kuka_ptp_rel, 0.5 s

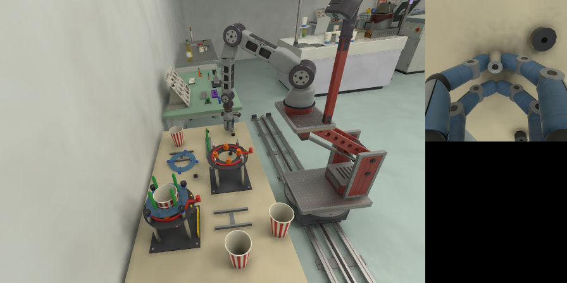R joints 30 56 119 0 4 -97, 621 -222 21, 1 -1 -100, 39 92 0, 9, tips 18 -13 145, 18 12 145, -18 5 143, -18 -6 143. Torso joints 501. Base. Camera 739 1102 830, 1 -83 -56, -99 6 -11

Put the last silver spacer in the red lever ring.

PTP_REL {A1 -10.03, A2 -9.06, A3 5.47, A4 -0.79, A5 3.61, A6 10.81}
GRIP(0.0)
